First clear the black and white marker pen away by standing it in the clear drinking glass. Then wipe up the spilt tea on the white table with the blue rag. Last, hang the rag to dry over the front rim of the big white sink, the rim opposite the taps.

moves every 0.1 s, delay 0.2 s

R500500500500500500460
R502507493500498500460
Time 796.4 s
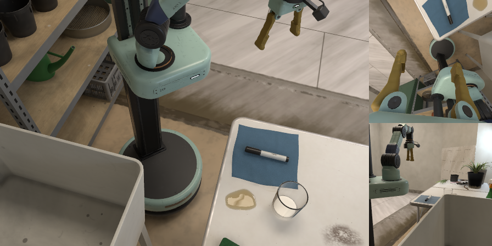C555 R565645412500600500412500452100e516599419

R506518482501494500460
R510527472501491499500
R513532467500489498500
R513534465499488497460
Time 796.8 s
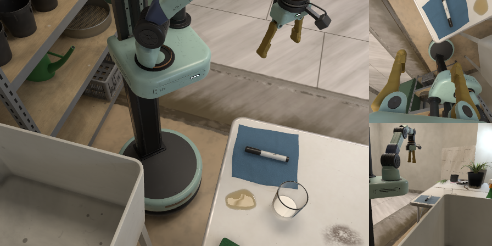C555 R566650408500600501415500447097e517600417

R513534465498488496473
R513535465498487495500
R513536466497486495500
R513537467496486495500
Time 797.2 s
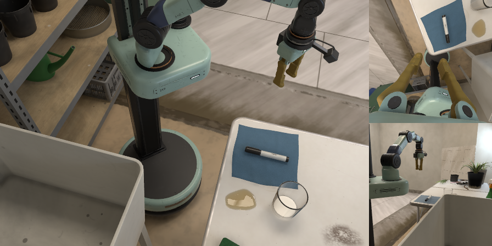C555 R572665393503600501426503433036e521606410

R512538469496486495500
R511539471496485495500
R510541474495484495500
R509544477495483495500
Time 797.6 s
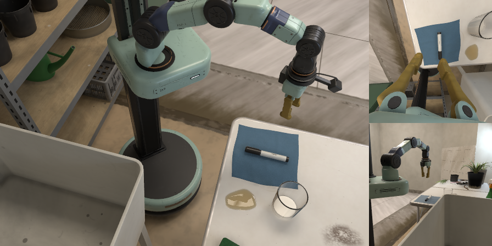C555 R577681380509600499441505419036e525614403

R508546481495482496500
R506545487495484497500
R504542493496488498500
R502530497497493499500
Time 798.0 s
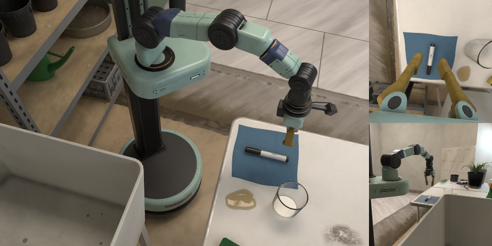C555 R580700371515599497463503407036e528625397

hold
R500502500
hold
hold
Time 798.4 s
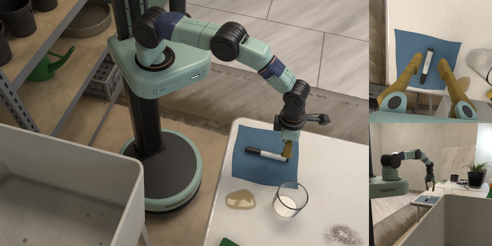C555 R581710370516599495472500404036e530633396

R500511500
R500522500
R499527500
R499526499
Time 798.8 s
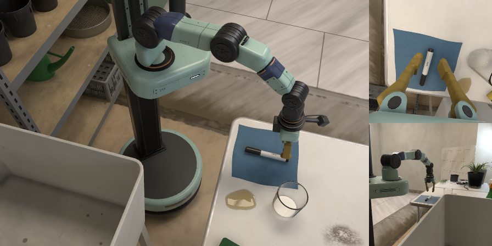C555 R581713370516599495472500404036e530633396

R499523499
R499518500
R500510500
R500503500
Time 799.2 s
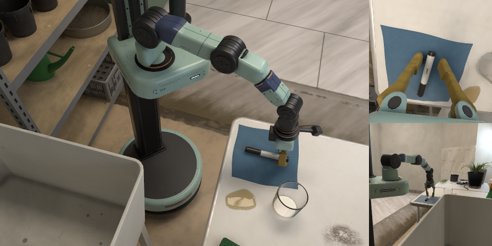C555 R580724370516599495472500404036e531642395

hold
hold
R500500500500500500464
hold
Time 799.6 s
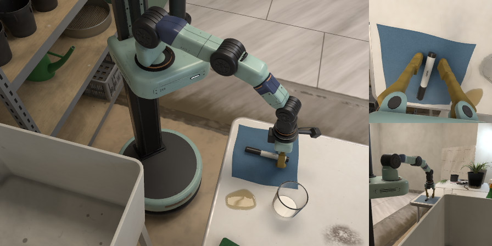C555 R580726370517598495472500404036e531644395

hold
hold
hold
hold
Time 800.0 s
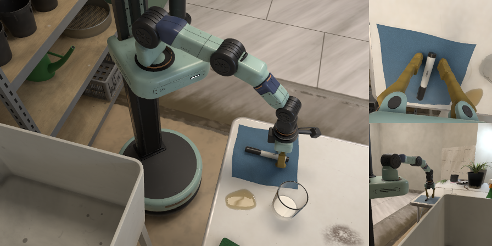C555 R580726370517598495472500404035e531644395

hold
hold
R500491500500501499500
R500475500499501498500
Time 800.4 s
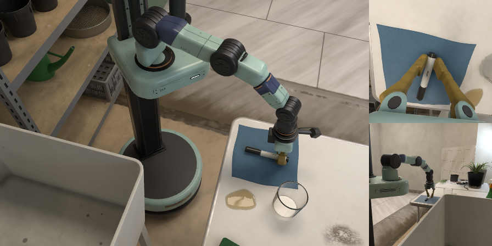C555 R580726370517598495472500404015e531644395

R500461499497502495500
R501453499494503490500
R501450498492504486500
R501449496490505483500
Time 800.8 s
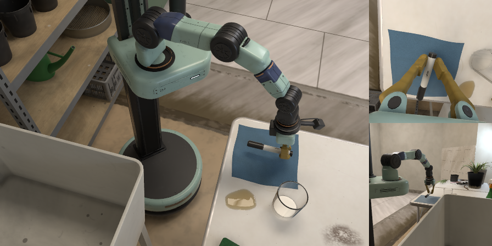C555 R581714370523597491469499405015e530633396

R501451492490506481500
R502455488490506481500
R502459482490507481500
R503463475490508481500
